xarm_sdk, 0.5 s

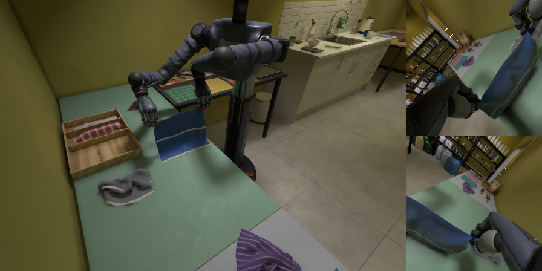R 583 -96 192, 5 16 -98, 36 92 17, 0, tips 13 45 124, 20 51 126, 4 48 125, -12 47 122, -28 49 110. L 334 -12 203, 5 16 -99, -65 -75 -16, 0, tips 14 -42 125, 21 -51 126, 4 -48 125, -13 -47 121, -28 -49 109. Base. Camera 1059 566 732, -63 -48 -61, -62 78 2
right.set_servo_cartesian([582.9, -95.7, 192.0, 170.1, -0.6, 158.4])
right.set_gripper_position(0)
right.move_thumb(13.2, 45.0, 123.6)
right.move_index(20.3, 51.4, 125.9)
right.move_middle(4.3, 48.3, 125.1)
right.move_ring(-12.4, 47.3, 121.7)
right.move_little(-28.1, 48.9, 109.5)
left.set_servo_cartesian([334.0, -12.0, 202.6, -170.8, 3.8, -40.3])
left.set_gripper_position(0)
left.move_thumb(14.4, -42.3, 124.5)
left.move_index(21.5, -51.1, 125.9)
left.move_middle(4.0, -47.9, 125.3)
left.move_ring(-13.0, -47.0, 121.5)
left.move_little(-27.7, -49.3, 109.2)
base.move(0.0, 0.0, 0.0)

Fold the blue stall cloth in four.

right.set_servo_cartesian([573.9, -119.8, 167.5, 171.0, -0.5, 158.4])
right.set_gripper_position(2)
right.move_thumb(17.0, 63.5, 115.5)
right.move_index(19.5, 36.9, 120.1)
right.move_middle(4.9, 43.6, 122.0)
right.move_ring(-12.4, 48.0, 121.7)
right.move_little(-27.6, 49.3, 109.5)
left.set_servo_cartesian([325.5, -36.0, 178.8, -171.7, 3.6, -40.3])
left.set_gripper_position(3)
left.move_thumb(18.6, -69.3, 112.0)
left.move_index(19.2, -33.6, 118.0)
left.move_middle(4.7, -40.7, 121.2)
left.move_ring(-13.0, -47.7, 121.5)
left.move_little(-27.5, -49.6, 109.1)
base.move(-0.2, 0.0, 0.0)
